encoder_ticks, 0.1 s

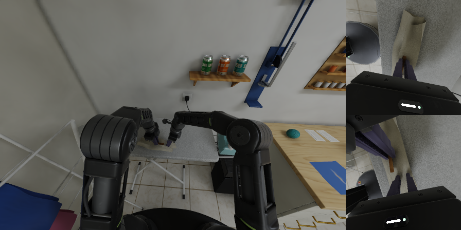R joints -17 44 9 90 -13 46 -51, 534 73 900, 3 30 -95, 99 -11 0, 20. L joints -51 36 -58 107 23 48 -114, 520 153 922, 10 -13 -99, 98 -14 12, 9. Torso joints 542. Camera 58 7 1561, 76 6 -65, 8 -100 0
1851,2551,2148,3072,1898,2575,1462,20,1464,2461,1392,3264,2314,2594,755,9,542

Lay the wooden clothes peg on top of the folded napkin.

1852,2551,2148,3072,1898,2575,1462,20,1483,2442,1390,3274,2308,2591,734,0,542
